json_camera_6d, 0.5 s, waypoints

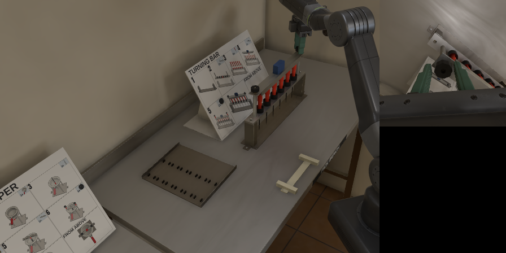R 433 -310 1576, 6 80 59, 9 59 -80, 39. Base. Camera 962, -9 -80 -59
{"arm": {"position": [0.433, -0.310, 1.576], "rotation": [0.994, -0.100, 0.035, 0.088, 0.588, -0.804], "gripper": 0.039}, "base": [0.000, 0.000, 0.000]}

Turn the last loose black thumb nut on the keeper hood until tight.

{"arm": {"position": [0.434, -0.310, 1.576], "rotation": [0.763, -0.437, 0.476, 0.640, 0.410, -0.650], "gripper": 0.039}, "base": [0.000, 0.000, 0.000]}
